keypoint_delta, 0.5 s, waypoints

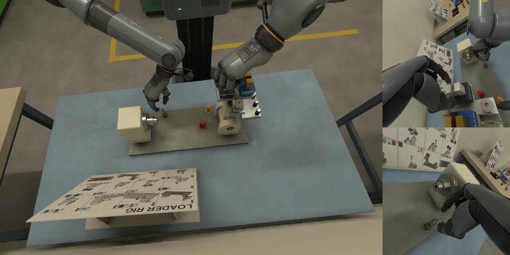R -160 646 382, -3 100 -5, -78 -5 -62, 12, tips 17 26 124, 25 66 125, 6 44 75, -13 40 67. L 82 430 316, -4 100 -1, 90 4 44, 19, tips 17 -22 124, 26 -71 125, 6 -44 74, -13 -40 66. Base. Camera 752, -5 92 40, 100 5 0

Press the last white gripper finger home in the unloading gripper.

R500500500496500497503500503t500500500i500500500m500500499r500500500 L499502510504499503496499499t500500500i500500500m500500500r500500500 B500500500
